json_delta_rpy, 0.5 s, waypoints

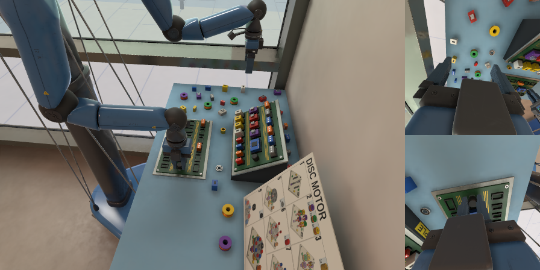R 307 -175 38, -1 0 -100, -100 1 1, 21. L 550 275 206, 0 0 -100, 0 -100 0, 94. Base. Camera 452 -717 761, -8 69 -72, 99 10 0

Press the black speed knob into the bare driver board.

{"right": {"position": {"x": 0.2, "y": 0.1, "z": 11.3}, "rotation": {"roll": 0.0, "pitch": -0.3, "yaw": 0.0}, "grip": 0.00}, "left": {"position": {"x": -0.7, "y": 0.1, "z": 0.4}, "rotation": {"roll": 0.0, "pitch": -0.1, "yaw": 0.0}}}
